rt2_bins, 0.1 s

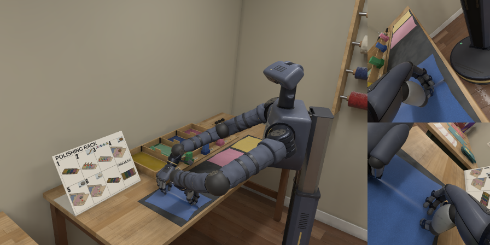R 591 75 15, 1 0 -100, 46 89 1, 19, tips 15 23 124, 24 62 125, 6 51 124, -10 40 66, -21 39 59. L 439 150 14, 0 -1 -100, 46 89 0, 0, tips 17 -45 120, 23 -58 124, 7 -54 123, -10 -41 58, -21 -41 53. Base. Camera 233 1507 1009, 18 -91 -38, -98 -20 4

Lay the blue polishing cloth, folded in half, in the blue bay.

0 128 128 128 128 129 127 255 128 131 127 128 126 128 128 127 127 128 128 128 128 128 128 128 128 128 128 128 128 255 128 127 127 128 129 128 128 128 128 128 127 127 128 128 128 128 128 128
